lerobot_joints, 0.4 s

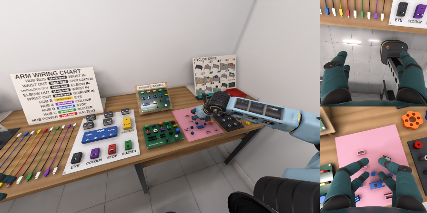R joints 116 91 -122 124 -120 66 -32, 477 -400 859, 51 -15 -85, -30 -95 -1, 20, tips 19 -18 131, 19 18 131, -19 18 131, -19 -18 131. L joints 101 90 -74 125 -74 112 -52, 333 359 991, 0 0 -100, 0 -100 0, 112, tips 19 66 131, 19 -66 131, -19 -66 131, -19 66 131. Torso joints 591. Base. Camera 132 -30 1302, 72 -27 -63, -35 -94 0
{"right_j1.pos": 115.8, "right_j2.pos": 90.6, "right_j3.pos": -121.8, "right_j4.pos": 124.0, "right_j5.pos": -120.0, "right_j6.pos": 65.8, "right_j7.pos": -32.1, "right_grip.pos": 18, "right_thumb_x.pos": 18.5, "right_thumb_y.pos": -17.9, "right_thumb_z.pos": 131.1, "right_index_x.pos": 18.6, "right_index_y.pos": 17.9, "right_index_z.pos": 131.2, "right_middle_x.pos": -18.6, "right_middle_y.pos": 18.3, "right_middle_z.pos": 131.2, "right_ring_x.pos": -18.6, "right_ring_y.pos": -18.2, "right_ring_z.pos": 131.1, "left_j1.pos": 101.4, "left_j2.pos": 90.0, "left_j3.pos": -74.4, "left_j4.pos": 125.1, "left_j5.pos": -73.7, "left_j6.pos": 111.8, "left_j7.pos": -51.8, "left_grip.pos": 100, "left_thumb_x.pos": 18.6, "left_thumb_y.pos": 66.1, "left_thumb_z.pos": 131.0, "left_index_x.pos": 18.6, "left_index_y.pos": -66.1, "left_index_z.pos": 131.0, "left_middle_x.pos": -18.6, "left_middle_y.pos": -66.1, "left_middle_z.pos": 131.0, "left_ring_x.pos": -18.6, "left_ring_y.pos": 66.1, "left_ring_z.pos": 131.0, "t1.pos": 590.7, "forward.pos": 0.0, "left.pos": 0.0, "turn_left.pos": 0.0}

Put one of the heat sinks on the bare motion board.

{"right_j1.pos": 114.2, "right_j2.pos": 89.7, "right_j3.pos": -122.8, "right_j4.pos": 124.0, "right_j5.pos": -122.5, "right_j6.pos": 65.1, "right_j7.pos": -29.2, "right_grip.pos": 17, "right_thumb_x.pos": 18.5, "right_thumb_y.pos": -17.5, "right_thumb_z.pos": 131.1, "right_index_x.pos": 18.6, "right_index_y.pos": 17.8, "right_index_z.pos": 131.3, "right_middle_x.pos": -18.6, "right_middle_y.pos": 18.7, "right_middle_z.pos": 131.3, "right_ring_x.pos": -18.6, "right_ring_y.pos": -18.4, "right_ring_z.pos": 131.2, "left_j1.pos": 101.3, "left_j2.pos": 90.0, "left_j3.pos": -74.4, "left_j4.pos": 125.1, "left_j5.pos": -73.7, "left_j6.pos": 111.8, "left_j7.pos": -51.8, "left_grip.pos": 100, "left_thumb_x.pos": 18.6, "left_thumb_y.pos": 66.1, "left_thumb_z.pos": 131.0, "left_index_x.pos": 18.6, "left_index_y.pos": -66.1, "left_index_z.pos": 131.1, "left_middle_x.pos": -18.6, "left_middle_y.pos": -66.1, "left_middle_z.pos": 131.1, "left_ring_x.pos": -18.6, "left_ring_y.pos": 66.1, "left_ring_z.pos": 131.0, "t1.pos": 590.7, "forward.pos": 0.0, "left.pos": 0.0, "turn_left.pos": 0.0}
